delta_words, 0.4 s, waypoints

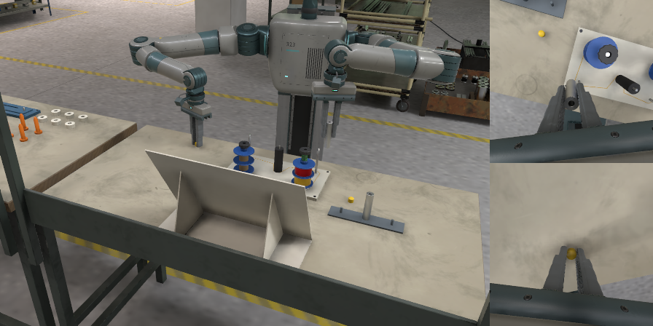R -170 773 1556, 0 100 0, -70 0 72, 17. L 282 606 1306, 0 100 -1, -100 0 -1, 21. Base. Camera 787, 1 48 88, 100 -2 0

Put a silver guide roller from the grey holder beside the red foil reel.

R close 7 L left 21 down 12 away 33 tipaway 1 close 10 B500500500
